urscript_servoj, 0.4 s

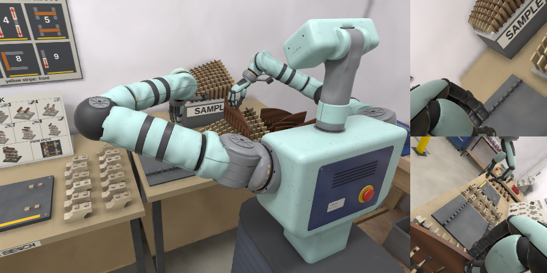R joints 82 42 -45 84 130 -95 -3, 524 -37 213, -1 3 -100, 2 100 3, 2, tips 12 31 105, 17 46 105, 3 47 105. L joints 97 90 -74 131 98 -84 93, 461 242 221, 1 0 -100, -100 0 -1, 12, tips 13 -27 105, 18 -51 105, 3 -52 105. Torso joints 231. Base. Camera -317 493 658, 77 -36 -52, -40 -91 4
servoj([1.4374, 0.7287, -0.7833, 1.4615, 2.2699, -1.6538, -0.0544]) # right
rq_move(248) # right
set_thumb([0.012, 0.031, 0.105]) # right
set_index([0.017, 0.046, 0.105]) # right
set_middle([0.003, 0.047, 0.105]) # right
servoj([1.6982, 1.5709, -1.2853, 2.2814, 1.7154, -1.4690, 1.6258]) # left
rq_move(218) # left
set_thumb([0.013, -0.027, 0.105]) # left
set_index([0.018, -0.051, 0.105]) # left
set_middle([0.003, -0.052, 0.105]) # left
set_torso([0.231])
set_base([0.000, 0.000, 0.0000])

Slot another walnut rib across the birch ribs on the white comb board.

servoj([1.4250, 0.7296, -0.7832, 1.4691, 2.2608, -1.6466, -0.0592]) # right
rq_move(255) # right
set_thumb([0.012, 0.039, 0.102]) # right
set_index([0.017, 0.041, 0.104]) # right
set_middle([0.003, 0.044, 0.104]) # right
rq_move(217) # left
